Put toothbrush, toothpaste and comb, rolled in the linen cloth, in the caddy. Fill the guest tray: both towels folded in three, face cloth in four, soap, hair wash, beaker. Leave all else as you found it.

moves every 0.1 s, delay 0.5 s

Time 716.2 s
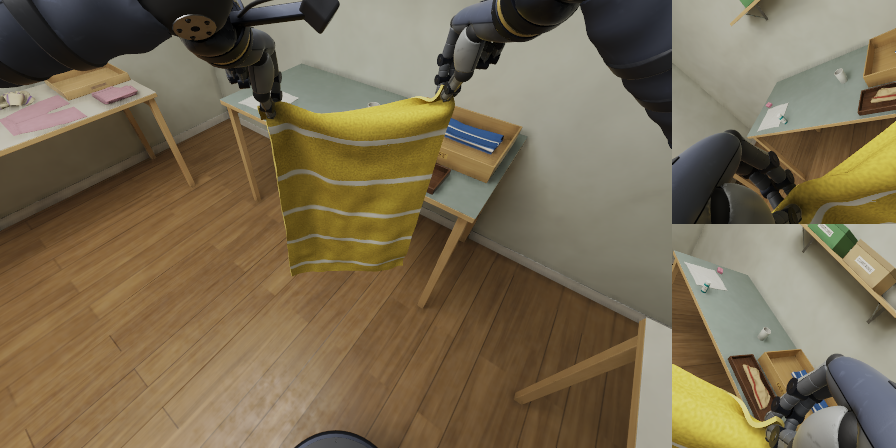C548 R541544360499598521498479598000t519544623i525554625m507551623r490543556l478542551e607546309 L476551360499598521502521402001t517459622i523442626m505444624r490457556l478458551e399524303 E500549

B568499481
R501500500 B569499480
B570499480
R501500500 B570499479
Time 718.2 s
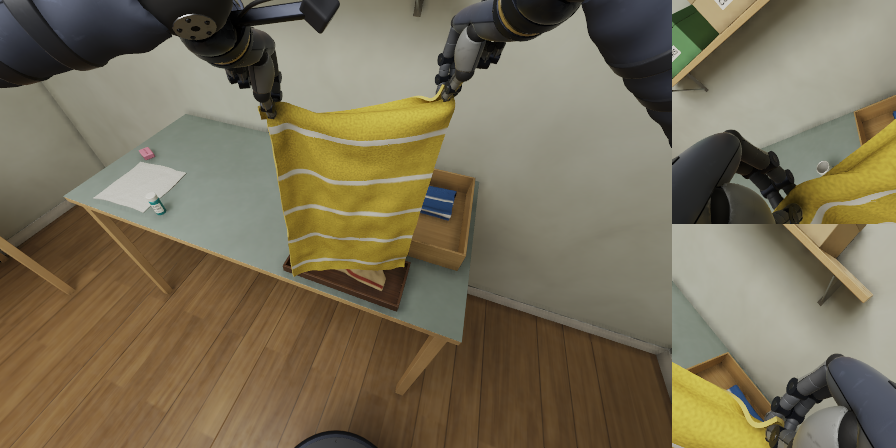C548 R541544360499598521498479598000t519544623i525554625m507551623r490543556l478542551e608546308 L476551359499598520502520402001t518459622i523442626m505444624r490457556l478458551e399523302 E500549

B541499489
B537499490
B533499492
B528500494
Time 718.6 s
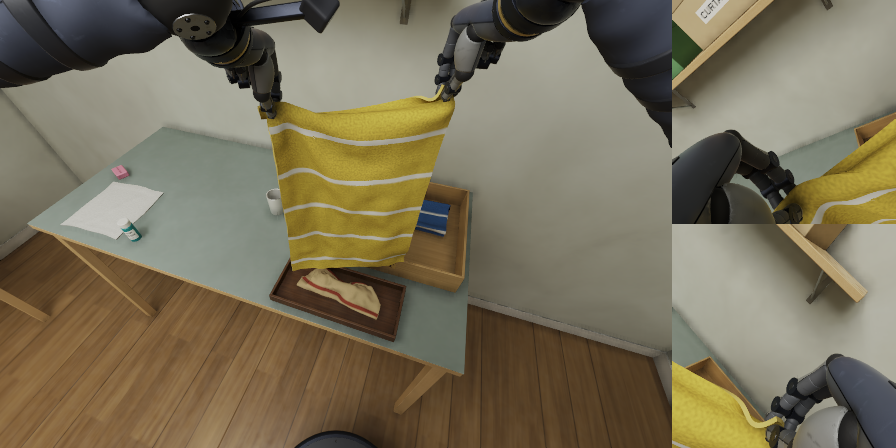C548 R541544360499598521498479598000t519544623i525554625m507551623r490543556l478542551e607546308 L476551359499598520502520402001t518459623i523442626m505444624r490457556l478458551e399523302 E500549

R500499498 B524500494
B520500494
B516500494
B512500496
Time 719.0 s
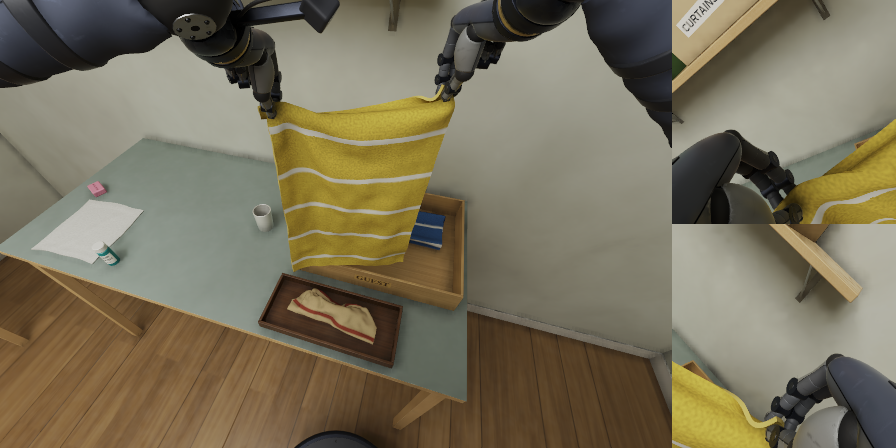C548 R541544360499598521498479598000t519544623i525554625m507551623r490543556l478542551e608546308 L476551359499598520502520402001t518459623i523442626m505444624r490457556l478458551e399523302 E500549

B508500497
B503500497
B500500488
B499500472
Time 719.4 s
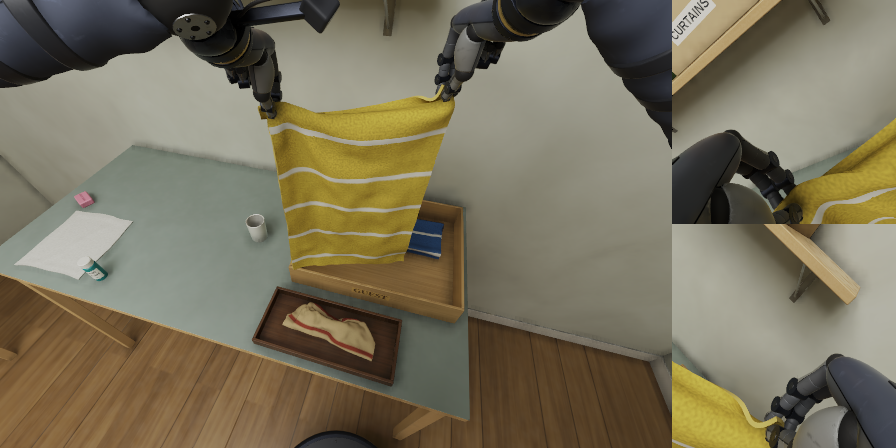C548 R541544360499598521498479598000t519544623i525554625m507551623r490543556l478542551e608546308 L476551359499598520502520402001t518459623i523442626m505444624r490457556l478458551e399523302 E500549

R502499498 L502499498 B500500454
R505500499500501500500 B500500442
R506501501 B500500437
L504500501 B500500441
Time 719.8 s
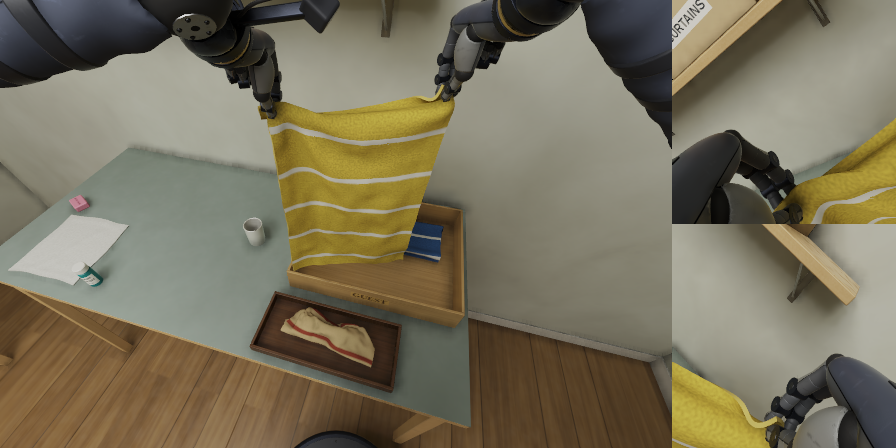C548 R541544360499598521498479598000t519544623i525554625m507551623r490543556l478542551e608546308 L476551359499598520502520402001t518459623i523441626m505444624r490457556l478458551e399523302 E500549

B500500450
L497499498 B500500466
L495499498 B500500484
R495499500 L494500499
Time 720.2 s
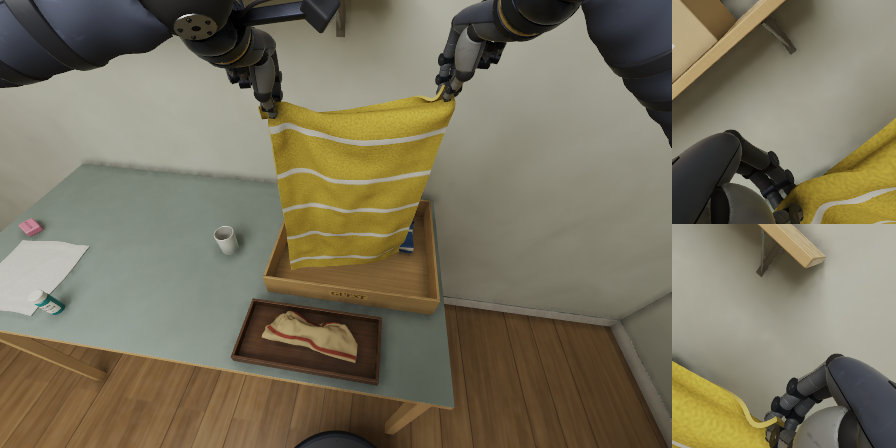C548 R542544360500598521499479598000t519544623i525554625m507551623r490543556l478542551e607546309 L476551360499598521502521402001t518459623i523441626m505444624r490457556l478458551e399524303 E500549

hold
R498500501
hold
hold
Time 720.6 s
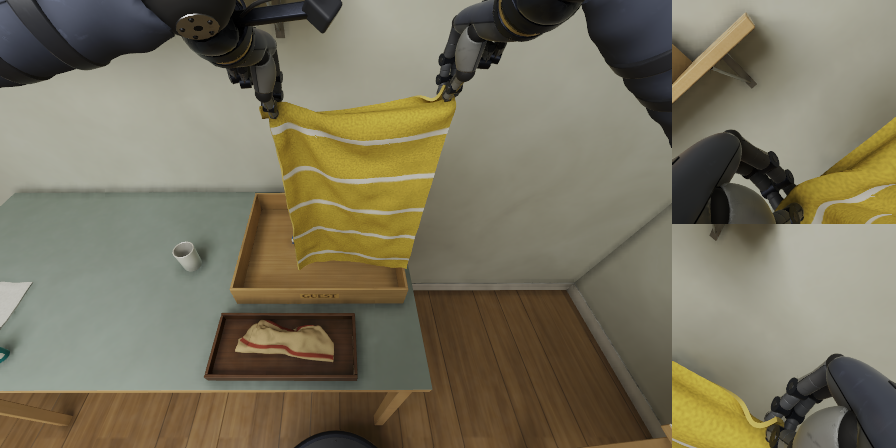C548 R542544360499598521499479598000t519544623i525554625m507551623r490543556l478542551e607546309 L476551360498598521502521402001t519459623i523441626m505444624r490457556l478458551e399523303 E500549

hold
hold
hold
hold
